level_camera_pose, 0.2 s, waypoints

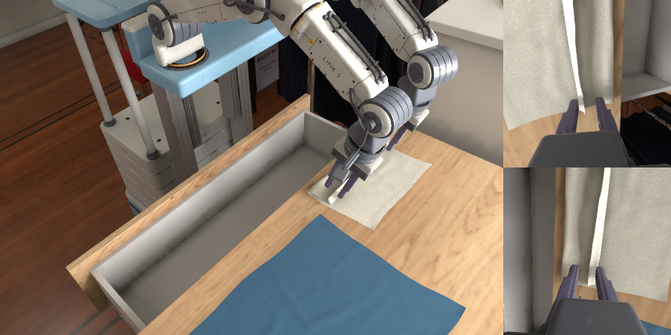R 133 633 565, -21 95 22, 69 30 -65, 24. L 265 634 704, -12 95 28, -70 -28 66, 24. Camera 842, -5 70 71, 100 7 0
R533658391479595522569530435024 L566659426488595528430472566024

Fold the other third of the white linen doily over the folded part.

R534659389492599509572512432030 L568659425495599512428489569030
